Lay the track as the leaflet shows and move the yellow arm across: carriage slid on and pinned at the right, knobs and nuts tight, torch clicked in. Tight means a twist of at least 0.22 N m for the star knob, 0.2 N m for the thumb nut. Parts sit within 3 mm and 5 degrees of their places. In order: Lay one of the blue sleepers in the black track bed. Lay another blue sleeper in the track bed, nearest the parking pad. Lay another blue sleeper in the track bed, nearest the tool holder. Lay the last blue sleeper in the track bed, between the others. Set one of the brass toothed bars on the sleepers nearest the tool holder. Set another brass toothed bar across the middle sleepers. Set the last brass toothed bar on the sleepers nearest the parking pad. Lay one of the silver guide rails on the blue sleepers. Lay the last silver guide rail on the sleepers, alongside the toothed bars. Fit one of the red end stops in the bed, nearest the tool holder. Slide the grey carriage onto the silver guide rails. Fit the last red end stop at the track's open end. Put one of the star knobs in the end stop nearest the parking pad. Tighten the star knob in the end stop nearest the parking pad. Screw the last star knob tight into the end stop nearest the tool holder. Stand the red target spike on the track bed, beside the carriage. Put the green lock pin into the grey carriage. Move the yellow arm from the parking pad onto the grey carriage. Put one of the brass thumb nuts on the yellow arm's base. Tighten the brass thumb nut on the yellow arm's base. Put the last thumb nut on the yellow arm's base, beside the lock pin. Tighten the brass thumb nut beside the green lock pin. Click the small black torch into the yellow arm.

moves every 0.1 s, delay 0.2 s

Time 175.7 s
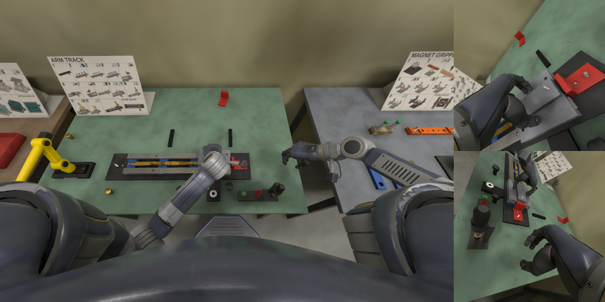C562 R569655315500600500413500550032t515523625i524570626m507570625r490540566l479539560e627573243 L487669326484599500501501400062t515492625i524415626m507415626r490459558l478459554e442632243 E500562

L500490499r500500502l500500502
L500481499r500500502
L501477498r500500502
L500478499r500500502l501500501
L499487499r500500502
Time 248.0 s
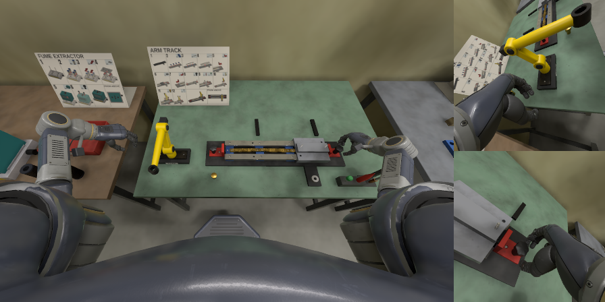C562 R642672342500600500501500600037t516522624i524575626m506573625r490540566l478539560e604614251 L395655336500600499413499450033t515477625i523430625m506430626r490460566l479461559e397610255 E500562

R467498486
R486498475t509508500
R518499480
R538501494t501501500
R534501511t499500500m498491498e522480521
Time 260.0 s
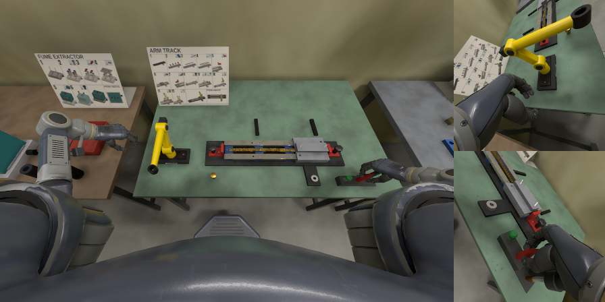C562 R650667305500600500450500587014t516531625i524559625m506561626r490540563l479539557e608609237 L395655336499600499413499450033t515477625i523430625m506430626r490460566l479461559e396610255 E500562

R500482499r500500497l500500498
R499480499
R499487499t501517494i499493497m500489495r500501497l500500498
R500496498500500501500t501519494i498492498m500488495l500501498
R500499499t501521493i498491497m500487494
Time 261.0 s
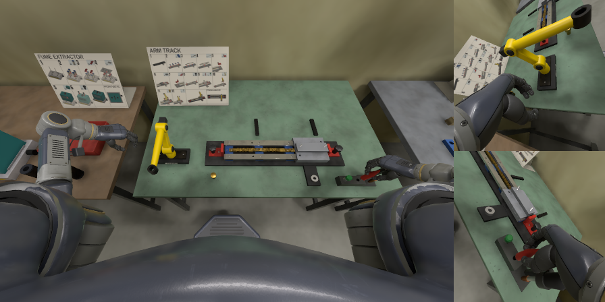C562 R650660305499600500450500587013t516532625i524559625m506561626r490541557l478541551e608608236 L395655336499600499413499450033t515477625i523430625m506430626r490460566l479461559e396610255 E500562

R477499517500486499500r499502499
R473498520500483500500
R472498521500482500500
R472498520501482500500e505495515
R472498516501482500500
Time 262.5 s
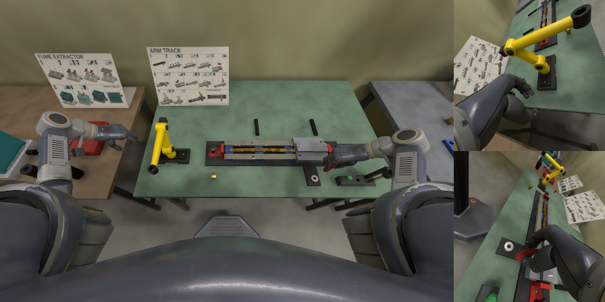C562 R611658314501600501402501519013t516532625i524559625m506561626r490543556l478542551e606611243 L395655336499600500413499450033t515477625i523430625m506430626r490460566l479461559e397610255 E500562

R494513495500496500500
R499511498
R500506499
hold
hold
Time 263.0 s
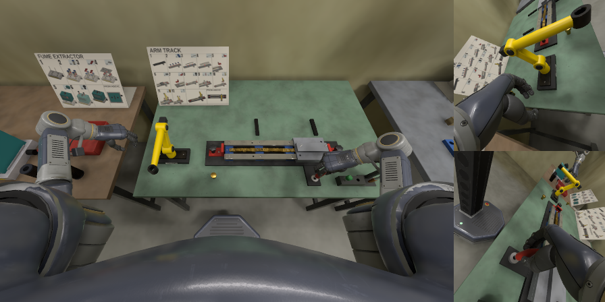C562 R603663308501600502400501501013t516532625i524559625m506561626r490543556l478542551e603614240 L395655336500600500413499450033t515477625i524430625m506430626r490460566l479461559e397610255 E500562

R500499499
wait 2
R500501499499500501500
R501502499
R501503499
R500504499
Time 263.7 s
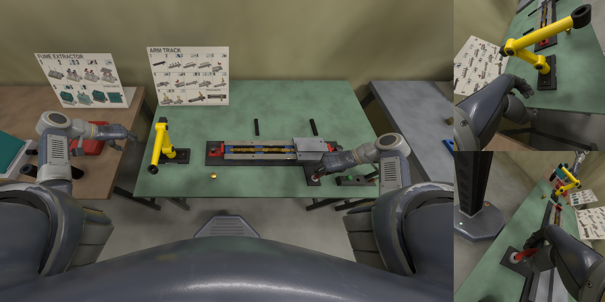C562 R603664308501600501400501501013t516532625i524559625m506561626r490543556l478542551e603614241 L395655336499600500413499450033t515477625i523430625m506430626r490460566l479461559e397610255 E500562

R499504499499500500500
R500503499
R500502499
R500501499
hold
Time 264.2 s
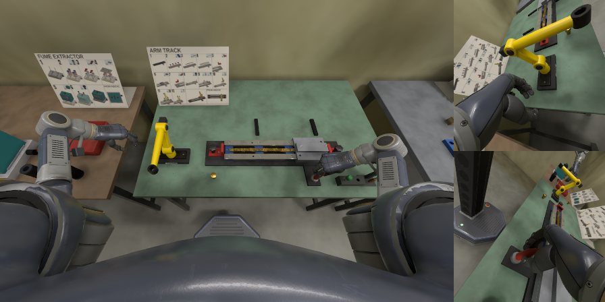C562 R603666308500600499400500501013t516532625i524559625m506561626r490543556l478542551e603614242 L395655336499600500413499450033t515477625i523430625m506430626r490460566l479461559e397610255 E500562

hold
hold
R500504499
R500508499
R500506499
R500502499
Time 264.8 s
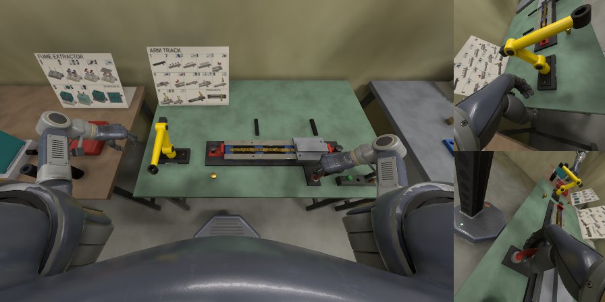C562 R603667308500600500400500501013t516532625i524559625m506561626r490543556l478542551e603614242 L395655336499600500413499450033t515477625i523430625m506430626r490460566l479461559e397610255 E500562

hold
R500501499
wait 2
Rt500511497i499496499m500493497
Rt500501500i500500501m500499500
Rt500498500i500502500m500501500
Rt500497500i500503500m500503500
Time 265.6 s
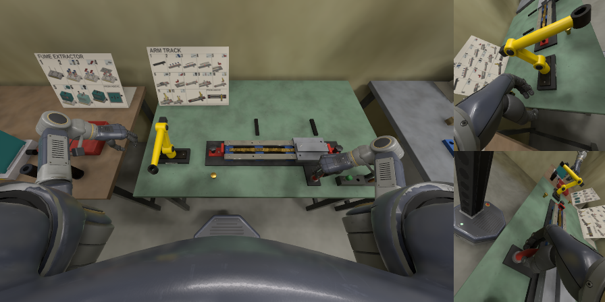C562 R603669308500600500400500501013t516531625i524559625m506561626r490543556l478542551e603614242 L395655336500600500413499450033t515477625i523430625m506430626r490460566l479461559e397610256 E500562

Rt500497499i500504499m500504499
Rt500493500i500509500m500509500r500499502l500499501
Rt500488500i500514500m500513500r501496503l501498505
Rt500490500m500511500r500499505l500499504
Rr500499504l501498504
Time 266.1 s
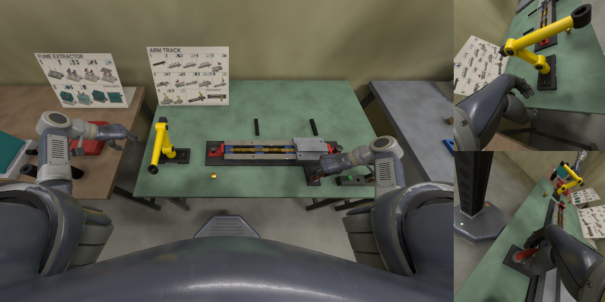C562 R603669308500600499400500501023t516527624i524564625m507566626r490543556l478542551e603614242 L395655336499600499413499450033t515477625i523430625m506430626r490460566l479461559e397610255 E500562

Rr500500506l500499504
Ri500501500r500499505l501499504
Rt499500500r500500504
R500494499r500500502
R500483499l500500501
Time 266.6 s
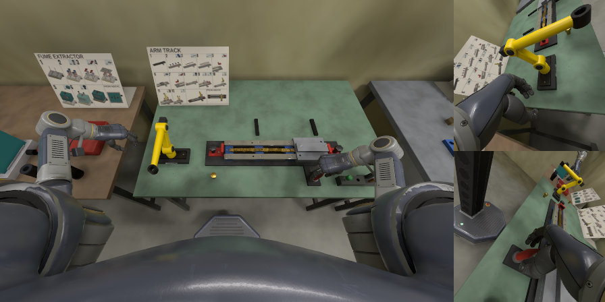C562 R603669308500600499400500501044t516517624i524576625m507577626r490540564l478539558e603615242 L395655336499600500413499450033t515477625i523430625m506430626r490460566l479461559e397610255 E500562

R502472499500501500500
R506464499500503500500e511490498
R515468498500507500500
R527482497500512501500
R535494496500516501500
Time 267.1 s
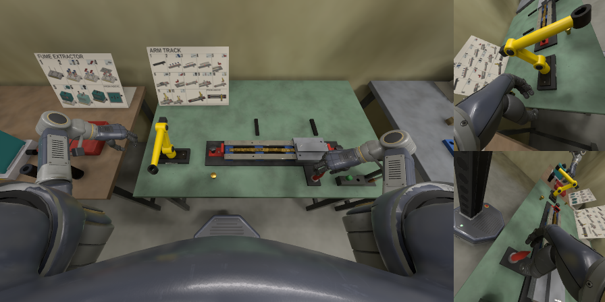C562 R604658308500600500400500503045t515517624i524576625m507577626r490540566l479539559e605612241 L395655336500600499413499450033t515477625i523430625m506430626r490460566l479461559e397610255 E500562

R538499496500517500500
R537502497500517500500
R537502497500517500500
R534505497500516499500e507492499
R530509497500514499500
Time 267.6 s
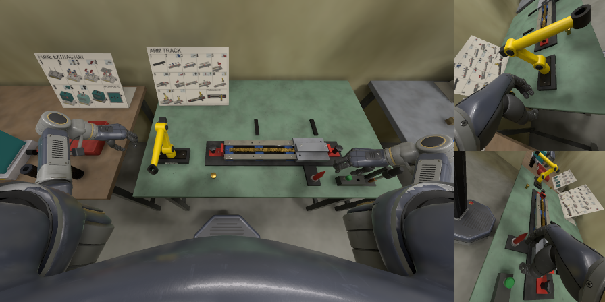C562 R622654307499600499405499531045t515517624i524576625m507577626r490540566l478539559e608609239 L395654336499600500413499450033t515477625i524430625m506430626r490460566l479461559e396610255 E500562

R521514497500510499500
R509517498
R502515499
hold
R499501499
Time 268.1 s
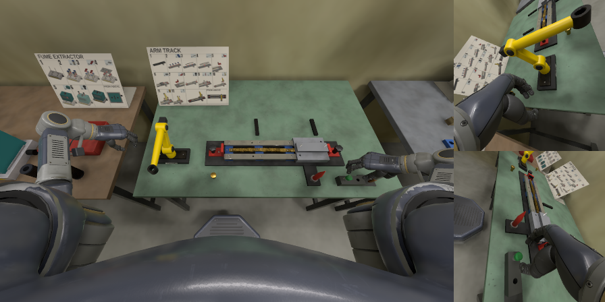C562 R636660306499600499414500551045t515517624i524576625m507577626r490540566l478539559e610607240 L395655336499600500413499450033t515477625i523430625m506430626r490460566l479461559e396610256 E500562

R499500499
hold
hold
R499508499501500500500
R499517499
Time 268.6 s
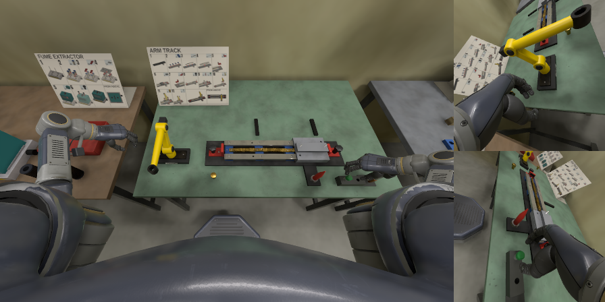C562 R636662306500600499414500550045t515517624i524576625m507577626r490540566l478539559e610607240 L395655336499600500413499450033t515477625i524430625m506430626r490460566l479461559e396610255 E500562

R499520499
R500517499
R500510498
hold
hold
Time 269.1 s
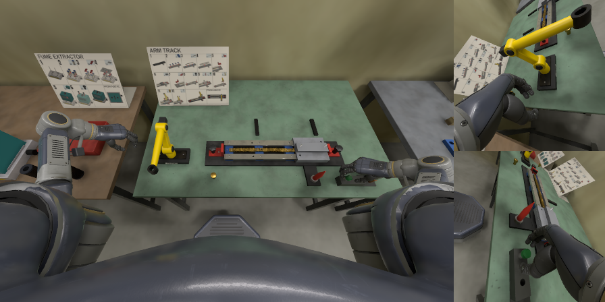C562 R635671305500600500414500550045t515517624i524576625m507577626r490540566l478539559e609609242 L395655336499600499413499450033t515477625i524430625m506430626r490460566l479461559e396610255 E500562

hold
Rt500505500i500495500m500494500
hold
Rt500505500i500495500m500494500
Rt500505500i500495500m500494500
Rt500504500i500495500m500494500
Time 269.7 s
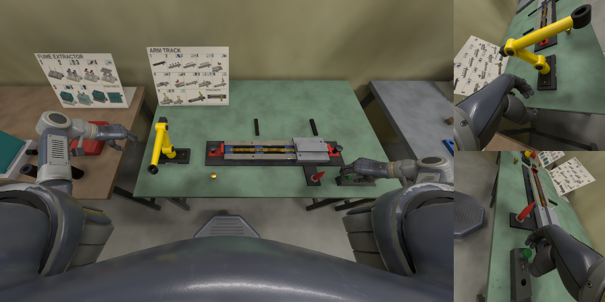C562 R636671305500600500414500550038t515520624i524573625m507573626r490540566l478539559e608609242 L395655336499600500413499450033t515477625i523430625m506430626r490460566l479461559e397610255 E500562

Rt500504500i500495500m500494500
Rt500505500i500495500m500494500
Rt500505500i500495500m500494500
Rt500505500i500495500m500494500
Rt500502500i500495500m500499500
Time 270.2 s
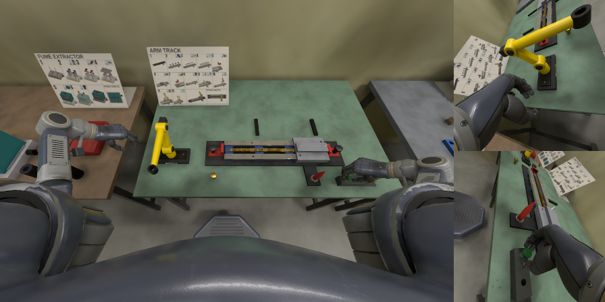C562 R635671305500600500414500550022t515527625i524565625m507563626r490540566l478539559e608609242 L395655336499600499413499450033t515477625i523430625m506430626r490460566l479461559e396610255 E500562

Rt500500499i500495500
Rm500500499
Rt501510498i499497499m499493498
Rt501517496i499495498m499491497r500500497l501500497
Rt502518496m499491497
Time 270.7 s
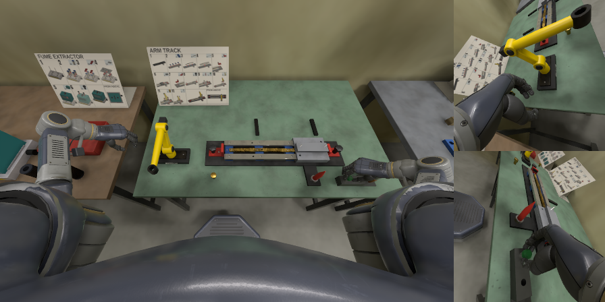C562 R636671305500600500414500550018t515527624i524559626m507562626r490540566l478539559e608609242 L395655336499600499413499450033t515477625i523430625m506430626r490460566l479461559e397610255 E500562

Rt501516496i499494498r500500497
R500496500m500491496r500500497l501501497
R500489500
R499481499i498493497r500500497
R499475498t500516495m500490496r500500497l500500498e504494493
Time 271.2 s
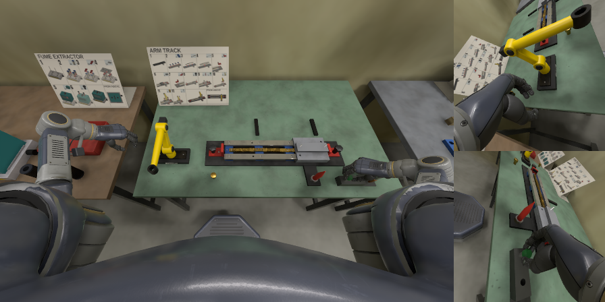C562 R636670306500600500414500550015t516530624i524560626m506561626r490540562l479539555e608609242 L395655336499600499413499450033t515477625i523430625m506430626r490460566l479461559e396610255 E500562

R500478498l500500498
R500489499r500501497l500500498
Rt500517495i499492498l500501498
Rm499489495
Rt500518494i499492497r499501499
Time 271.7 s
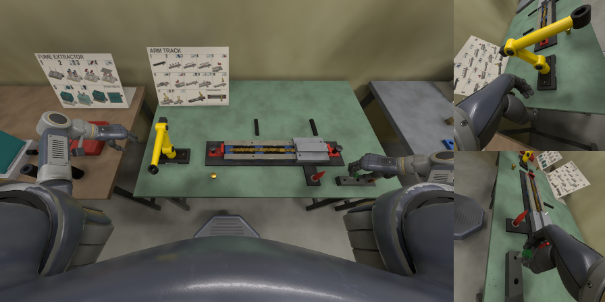C562 R635661305500600500414500550015t516530624i523560625m506561626r490541558l479540552e610607240 L395655336499600500413499450033t515477625i523430625m506430626r490460566l479461559e397610256 E500562

Rl500501499
R498499500t500519494i498492497r500501499
R488496506r500502499
R476494513501500500500m500488495
R466492519501500499500i498491497
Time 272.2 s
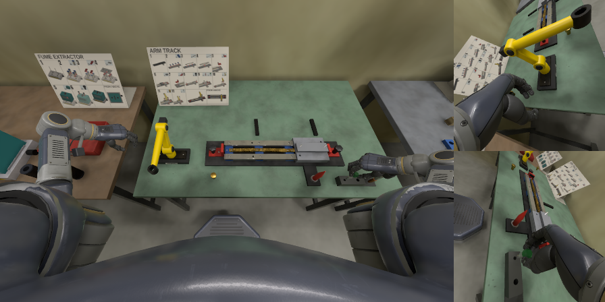C562 R635661306500600500414500550014t515530624i524559625m506561626r490542556l478541551e610607240 L395655336499600500413499450033t515477625i524430625m506430626r490460566l479461559e396610255 E500562

R459490522501500499500t500520494
R457490523e490510503
R457490524501500500500e492508505
R458490524502500500500e492508508
R458490523e492507510
